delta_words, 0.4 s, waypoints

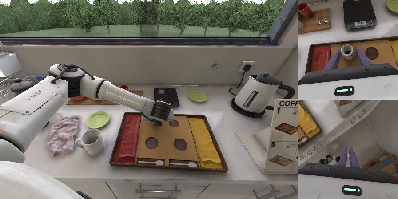R 383 378 13, 10 99 11, 72 0 -69, 10. L 36 482 434, 0 80 61, 100 0 0, 60. Base. Head 26 39. Camera 527, 0 63 78, 100 0 0

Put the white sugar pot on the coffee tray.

R right 0 L left 10 up 69 near 6 tipaway 0 open 6 B500500500
